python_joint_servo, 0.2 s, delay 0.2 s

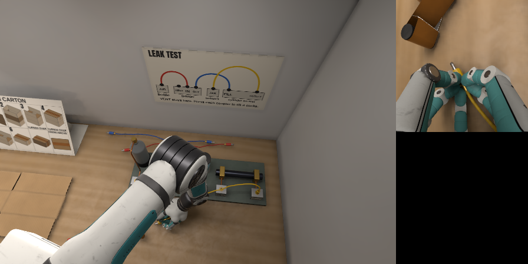R joints 14 88 88 31 43 4, 368 14 21, -43 46 -78, 53 -57 -63, 12, tips 0 -14 143, 11 -4 142, 10 10 143, -10 10 143, -10 -4 142. Torso joints 954. Base. Camera 235 -199 1069, 49 19 -85, 37 -93 0
arm.servo_j([0.244, 1.529, 1.532, 0.535, 0.749, 0.063])
arm.gripper.move(0.012)
arm.move_thumb(0.000, -0.014, 0.143)
arm.move_index(0.011, -0.004, 0.142)
arm.move_middle(0.010, 0.010, 0.143)
arm.move_ring(-0.010, 0.010, 0.143)
arm.move_little(-0.010, -0.004, 0.142)
torso.move(0.954)
base.move(0.000, 0.000, 0.000)

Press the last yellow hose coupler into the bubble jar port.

arm.gripper.move(0.000)
arm.move_thumb(0.000, -0.012, 0.143)
arm.move_index(0.009, -0.003, 0.142)
arm.move_middle(0.005, 0.007, 0.141)
arm.move_ring(-0.005, 0.007, 0.141)
arm.move_little(-0.008, -0.003, 0.142)
